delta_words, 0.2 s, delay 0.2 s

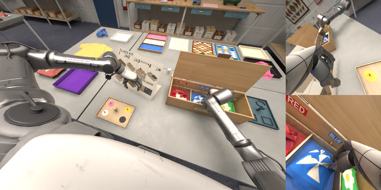R 500 625 395, 15 99 -1, 44 -6 90, 0, tips 17 42 135, 25 55 136, 7 55 137, -12 51 131. L -74 516 426, 0 100 0, -100 0 9, 65, tips 12 -11 134, 25 -91 135, 7 -91 135, -11 -92 131. Base. Head 20 54. Camera 680, 0 82 58, 100 0 0

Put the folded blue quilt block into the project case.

R left 8 up 33 away 1 tipaway 1 ccw 3 tipleft 2t503527489i497486494m498490494r500500500 L right 0t500500500i500500500m500500500r500500500 B500500500
